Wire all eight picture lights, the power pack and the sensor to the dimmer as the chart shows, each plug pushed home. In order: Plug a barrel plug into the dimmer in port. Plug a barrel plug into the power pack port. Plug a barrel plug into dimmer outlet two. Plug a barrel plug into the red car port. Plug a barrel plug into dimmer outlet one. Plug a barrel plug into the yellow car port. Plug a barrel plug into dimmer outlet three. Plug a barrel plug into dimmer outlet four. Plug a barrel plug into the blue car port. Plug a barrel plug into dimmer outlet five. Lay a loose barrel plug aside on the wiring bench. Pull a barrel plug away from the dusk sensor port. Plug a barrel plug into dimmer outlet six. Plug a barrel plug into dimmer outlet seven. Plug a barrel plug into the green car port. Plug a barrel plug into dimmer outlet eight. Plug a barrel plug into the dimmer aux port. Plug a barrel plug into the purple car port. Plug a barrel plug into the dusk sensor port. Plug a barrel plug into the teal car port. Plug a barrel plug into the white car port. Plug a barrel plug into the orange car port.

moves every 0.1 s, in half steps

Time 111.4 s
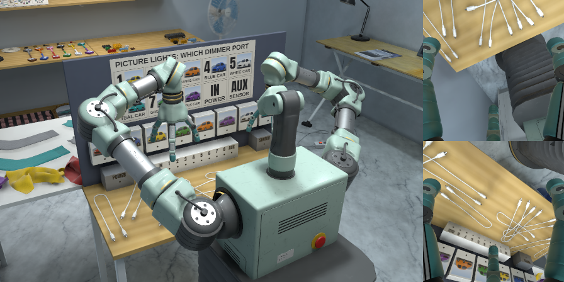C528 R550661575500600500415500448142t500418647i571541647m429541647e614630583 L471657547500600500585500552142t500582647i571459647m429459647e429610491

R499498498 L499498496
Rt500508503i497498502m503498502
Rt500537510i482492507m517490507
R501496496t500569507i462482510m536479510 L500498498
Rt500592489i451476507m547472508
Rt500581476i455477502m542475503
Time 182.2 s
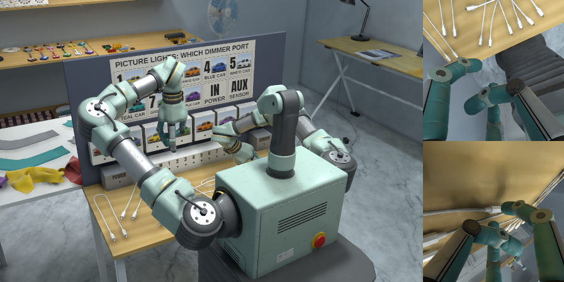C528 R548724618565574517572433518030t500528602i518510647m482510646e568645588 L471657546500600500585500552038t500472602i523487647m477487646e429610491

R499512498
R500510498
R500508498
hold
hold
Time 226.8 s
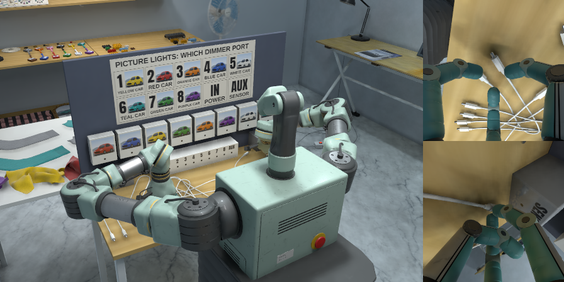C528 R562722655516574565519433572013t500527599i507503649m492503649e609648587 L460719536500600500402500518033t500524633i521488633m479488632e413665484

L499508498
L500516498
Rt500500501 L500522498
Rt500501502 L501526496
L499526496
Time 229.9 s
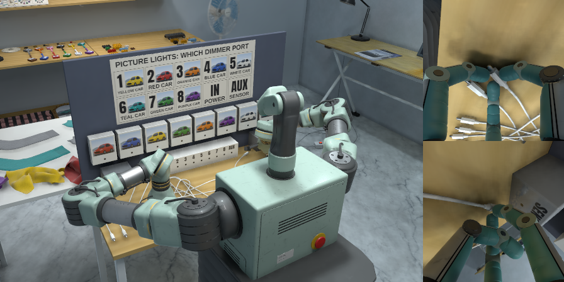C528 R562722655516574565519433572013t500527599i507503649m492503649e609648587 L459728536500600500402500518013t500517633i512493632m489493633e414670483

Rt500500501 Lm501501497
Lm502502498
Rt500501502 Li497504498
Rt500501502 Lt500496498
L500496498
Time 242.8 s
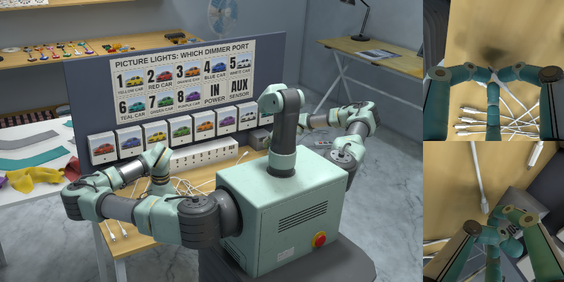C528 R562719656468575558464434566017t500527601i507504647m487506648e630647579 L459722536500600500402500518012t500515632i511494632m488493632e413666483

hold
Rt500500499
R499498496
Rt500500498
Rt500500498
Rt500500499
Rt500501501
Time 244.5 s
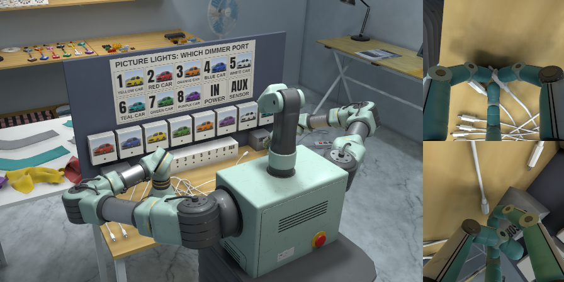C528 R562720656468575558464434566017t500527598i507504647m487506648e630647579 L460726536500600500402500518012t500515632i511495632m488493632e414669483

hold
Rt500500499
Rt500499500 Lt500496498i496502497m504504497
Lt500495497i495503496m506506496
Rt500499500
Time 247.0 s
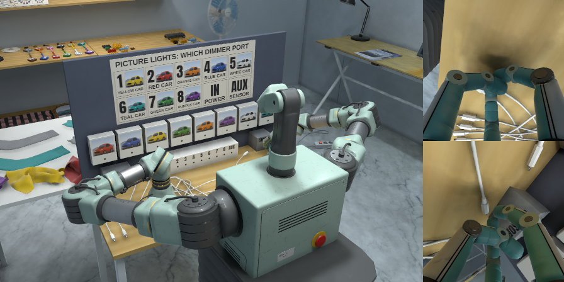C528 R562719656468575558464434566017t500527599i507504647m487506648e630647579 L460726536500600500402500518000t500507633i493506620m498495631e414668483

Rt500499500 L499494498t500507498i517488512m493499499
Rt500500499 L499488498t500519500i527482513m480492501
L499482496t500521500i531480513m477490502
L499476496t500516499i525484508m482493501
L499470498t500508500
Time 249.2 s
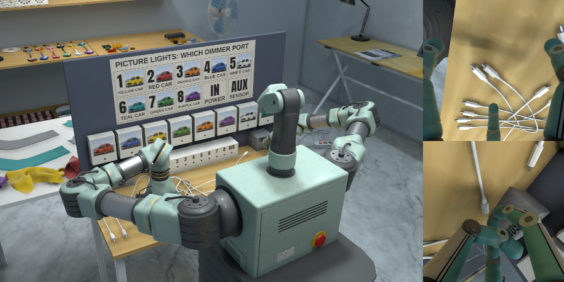C528 R562720656468575558464434566017t500526599i507504647m487506648e630647579 L459718536500600500402500518142t500580647i570460647m431460647e413663483

Li501499500
Lt500499500i499500500
Rt500501501 L496498501t500486500i491505500m508504500
L488498506500498500500t500487500i490506500m510506500
Rt500501502 L477496511t500489500i490506500m509505500
L468496515500496500500t500494500i491505500m509505500
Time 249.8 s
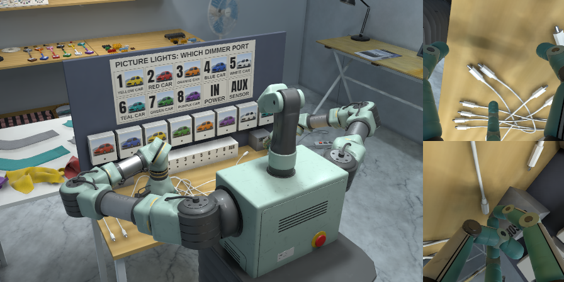C528 R562720656468575558464434566017t500527599i507504647m487506648e630647579 L458718537500600500402500517124t500569647i561465647m439465647e413663483

Rt500499500 L456496521500494498500t500495500i490506500m509505500
Rt500499501 L449496525500494498500t500495500i490505500m509505500
L442496530500492500500t500495500i491505500m509505500
Rt500500499 L437494531500492500500t500494500i490506500m509505500
Rt500500499 L437496531502492500500t500493500i490506500m509505500
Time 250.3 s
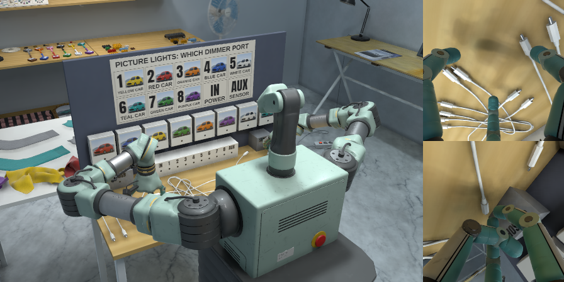C528 R562720656468575558464434566017t500527600i507504647m487506648e630647579 L446717544501600499401501512099t500561647i548472647m451472647e412661482

L437496531502494500500t500492500i490506500m509506500
Rt500500499 L447502525501494502500t500492500i490506500m509506500
L461508520t500492500i490506500m510506500
Rt500501501 L477516511500496500500t500492500i489506500m511506500
Rt500500501 L489520504500498500500t500489500i489506500m511506500
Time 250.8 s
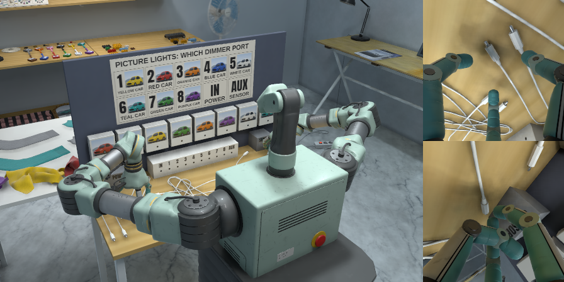C528 R562720656468575558464434566017t500527598i507504647m487506648e630647579 L435719549500600500400500508069t500549647i533481647m465480647e412661483

Rt500499500 L496516499t500488500i489506500m511506500
Rt500499500 Lt500488500i495503500m510506500
Rt500499500 Lt500488500i495503500m506503500
Rt500500499 L501498496t500487500m504502500
Lt500497499i494504498m505503498
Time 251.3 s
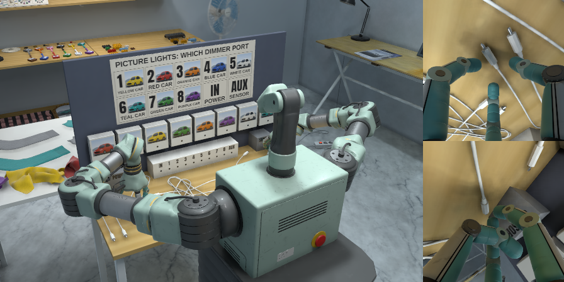C528 R562720656468575558464434566017t500526599i507504647m487506648e630647579 L435721550500600500400500508040t500531647i523487647m477487647e412662483

Lt500499500i498501500m502501500
L500502498t500495500i497502500m503502500
Rt500501501 L500506498t500496500
L500512498t500495500
Rt500501502 L499514498t500498499i497502499m503502499
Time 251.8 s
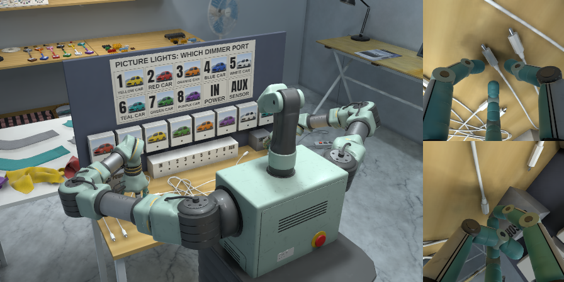C528 R562720656468575558464434566017t500527598i507504647m487506648e630647579 L435723550500600500400500508031t500525647i519489647m481489647e413663483

L499512498t500495498i493504497m507504497
Rt500499500 Lt500498500i501500500m500500499
Rt500499501 Li502499501
Rt500499500 Lm496498501
Rt500500499 Lm498499501
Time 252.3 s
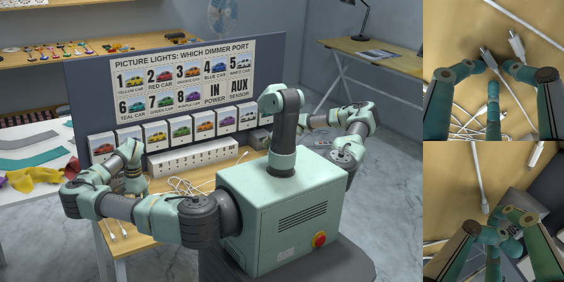C528 R562720656468575558464434566017t500527600i507504647m487506648e630647579 L435724550500600500400500508027t500522646i519490647m481489646e413664482

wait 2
Rt500500499 Li499500500
Rt500501500 Lt500495500i495503500m504502500
Rt500500501
Lt500495500i495503500m504502500
Rt500499500 Lt500495500i495503500m504503500
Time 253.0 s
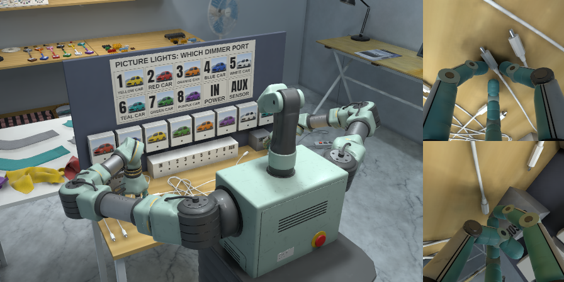C528 R562720656468575558464434566017t500527599i507504647m487506648e630647579 L435724550500600500400500508019t500518646i514492647m484491647e413664482

Rt500499500 Lt500495500i495503500m504503500
Lt500495500i495503500m504503500
Rt500500499 Lt500501500m505502500
Lt500501500i499501499m505502500
L500498498m505502500
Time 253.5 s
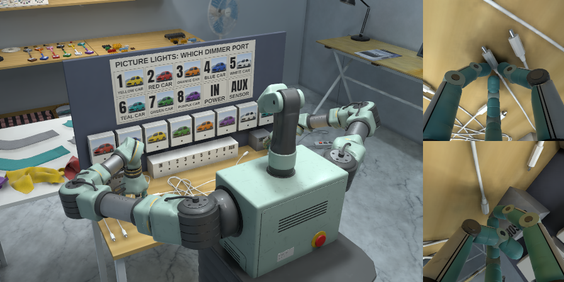C528 R562720656468575558464434566017t500526598i507504647m487506648e630647579 L435724550500600500400500508010t500515647i510494648m490494647e413664482

Lm505503500
Lm505503500
Rt500501501 Lt500497498i497502498m502502498
Lt500494497i492505496m505503496
Rt500500499 Lt500495498i494504497m503502497
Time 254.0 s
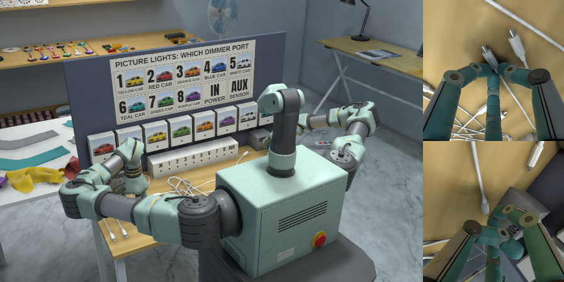C528 R562720656468575558464434566017t500527598i507504647m487506648e630647579 L435724550500600500400500508004t500514646i509495646m495497646e413664483

Rt500499500 L500494498
L500490498t500497499i495503498m503501498
Rt500499500 L500486498t500496498i494503497m504502497
Rt500500499 L499482496i494503497m505502497
L499482496t500496499i493503497m506502497
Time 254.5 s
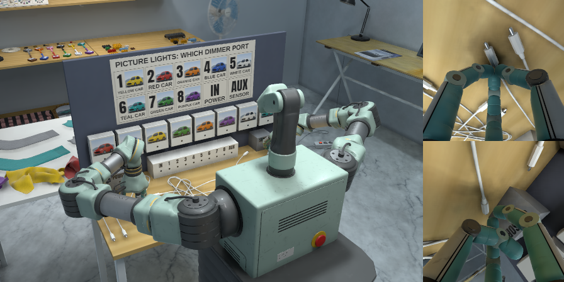C528 R562720656468575558464434566017t500526598i507504647m487506648e630647579 L435722550500600500400500508000t500511645i507496645m495499645e413663483

Lt500499502i498501501m501499502
Rt500501501 Lt500499502m502499502
Rt500501502 Lt500497501i497502501m502500501
Rt500501502 Lt500495500
Lt500494499i496502499
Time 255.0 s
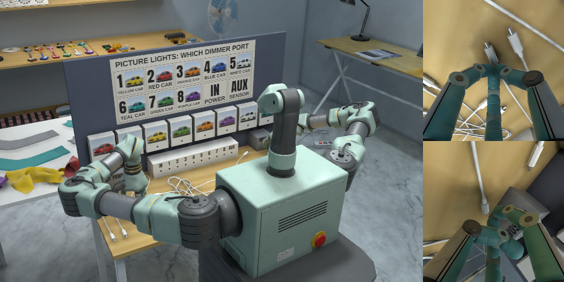C528 R562720656468575558464434566017t500527599i507504647m487506648e630647579 L435721550500600500400500508000t500510647i507496648m494497648e412662483

Rt500499500 L500498498t500496498i494503497m505503497
Rt500499501 Lt500499498i496501497m503502498
Rt500499501 Lt500506499i504497498m496497499
Rt500500499 Lt500513499i511493498m488492499
Rt500500499 Lt500514500i513492499m486491499
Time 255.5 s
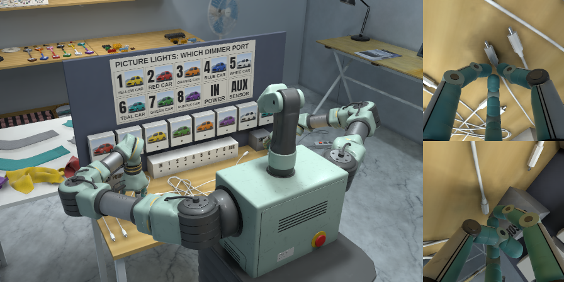C528 R562720656468575558464434566017t500527599i507504647m487506648e630647579 L435721550500600500400500508013t500517646i512493646m489493646e413662483

Lt500510500
Rt500500499
Rt500501500
hold
hold
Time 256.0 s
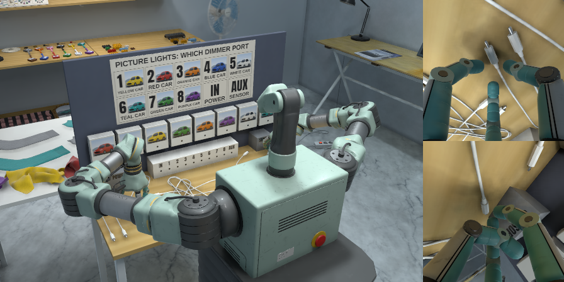C528 R562720656468575558464434566017t500527599i507504647m487506648e630647579 L435721550500600500400500508031t500524647i520488646m480488646e413662483

Rt500499500
Rt500499501
hold
Rt500499500
Rt500500499
L499504498500510500500
L496514499500522500500
L496518499500526500500
Rt500501501
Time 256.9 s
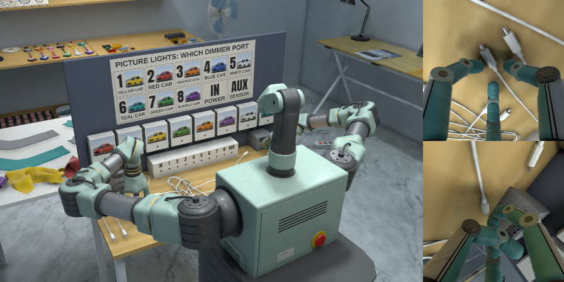C528 R562720656468575558464434566017t500527598i507504647m487506648e630647579 L434724550500600499402500519031t500524647i520488646m480488646e413662483

hold
Rt500499500
Rt500499501
Rt500499500
Rt500500499
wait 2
L500500498
L500502498
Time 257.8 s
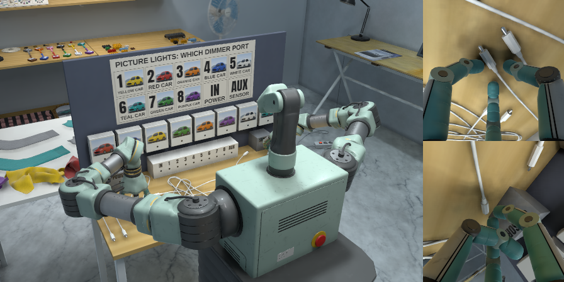C528 R562720656468575558464434566017t500527598i507504647m487506648e630647579 L434724550500600500402500520031t500524647i520488646m480488646e413663483

Rt500501501
hold
Rt500500499
Rt500499500
hold
Rt500499500
Rt500500499
hold
L499500498
Rt500501501
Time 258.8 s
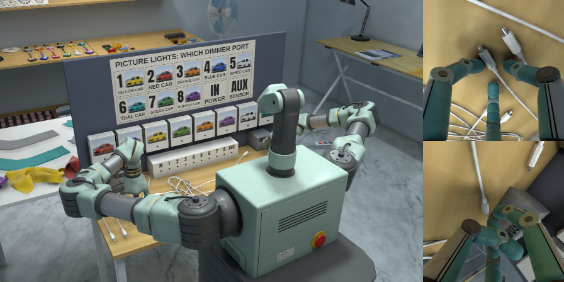C528 R562720656468575558464434566017t500527597i507504647m487506648e630647579 L434725550500600500402500520031t500524647i520488646m480488646e413663483

hold
Rt500501502
hold
Rt500499500
Rt500499501
hold
Rt500500499
Rt500500499 L500500498
L500502498
Rt500500499
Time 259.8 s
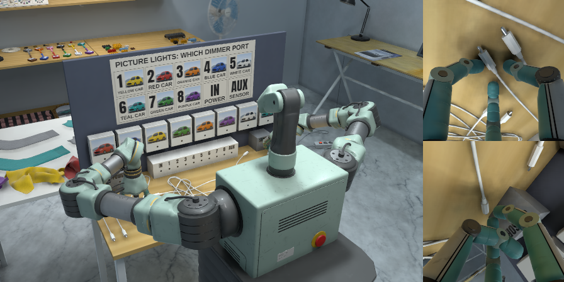C528 R562719656468575558464434566017t500527599i507504647m487506648e630647579 L434725550500600500402500520031t500523646i520488646m480488646e413663483

hold
Rt500501501
Rt500500501
Rt500499500 Li500500501m499500501
Rt500499500
Rt500499500
Rt500500499 Lm499500501
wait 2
L499500498i500499500
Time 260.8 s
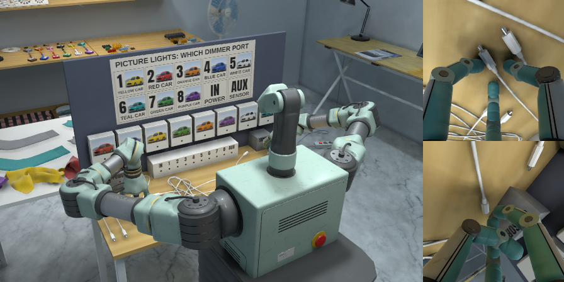C528 R562720656468575558464434566017t500527598i507504647m487506648e630647579 L434725550500600500402500520031t500524646i520489647m480488647e413663483

Rt500501501
hold
Rt500501502 Lm498500500
L501500496
Rt500499500
Rt500499501
Rt500499500 Lt500495500i496502500m504502500
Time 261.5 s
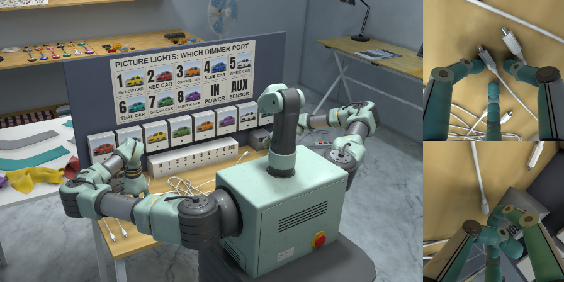C528 R562720656468575558464434566017t500527600i507504647m487506648e630647579 L434725550500600500402500520031t500524646i520488646m480489646e413663483

Rt500500499
hold
Lt500495500i496503500m504502500
Rt500500499 Lt500495500i496503500m504502500
Rt500501500 Lm504502500
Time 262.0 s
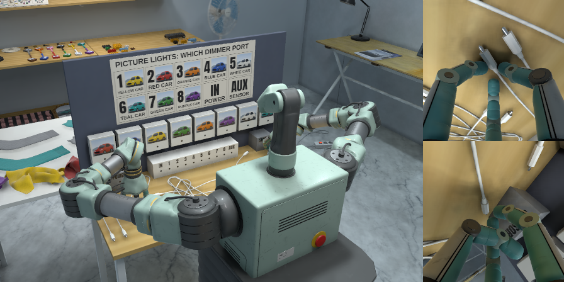C528 R562719656468575558464434566017t500527598i507504647m487506648e630647579 L435725550500600500402500520017t500515647i515492647m485492646e413663483

Rt500500501 Lt500495500i496503500m504502500
Lt500495500i496502500m504502500
Rt500499500 L499496498t500501500i499500500m504502500
Rt500499500 L499494498t500502500m504502500
L499488498i500500499m504503500
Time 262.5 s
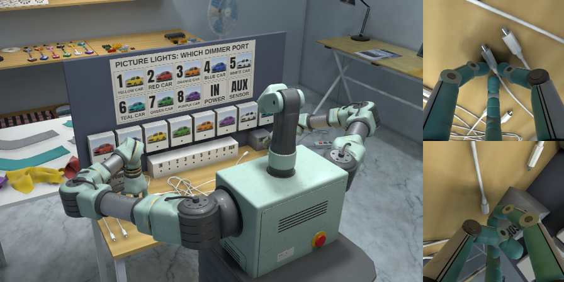C528 R562720656468575558464434566017t500526599i507504647m487506648e630647579 L434724550500600499402500520012t500515647i513492647m490494647e413663483

Rt500500499 L500482498m504503500
L500482498i501500500m505503500
L500488498m505503500
Lt500498499i499501500m502501499
Lt500494498i494503498m505502497
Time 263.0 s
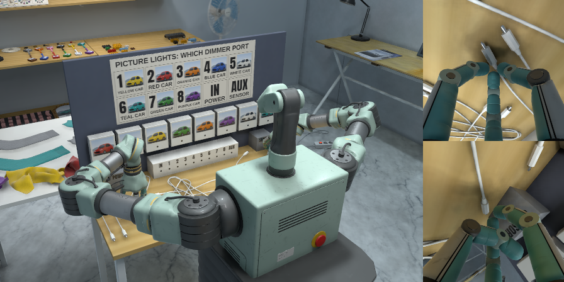C528 R562719656468575558464434566017t500527598i507504647m487506648e630647579 L434722550500600500402500520007t500514647i513493647m496498646e413661483

Rt500501501 Lt500495500i497502500m501500500
Li496502501
Rt500500499 Lt500496501i497502501
Rt500499500 Lt500508500i506497500m487493500
Lt500512499i510494499m485492499
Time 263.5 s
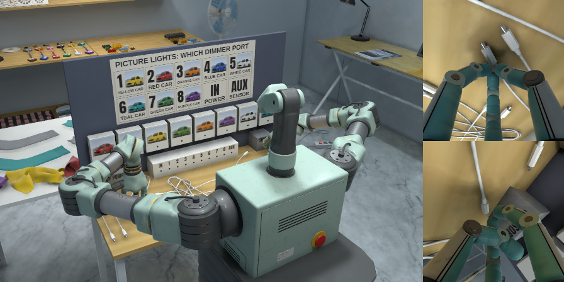C528 R562720656468575558464434566017t500527598i507504647m487506648e630647579 L434722550500600500402500520008t500513647i511494647m492495647e413661483

Rt500499500 Lt500512499
Rt500500499
hold
hold
Rt500501501
Rt500501502
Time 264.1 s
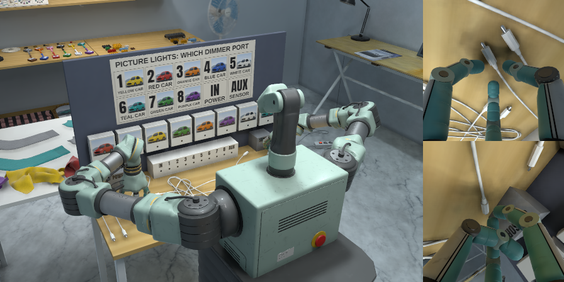C528 R562720656468575558464434566017t500527598i507504647m487506648e630647579 L434722550500600500402500520029t500523646i520488647m481489646e413661483

Rt500501502
hold
Rt500499500
Rt500499501
Rt500499501 L499502496
Rt500500499 L499512496
Rt500500499 L499518496
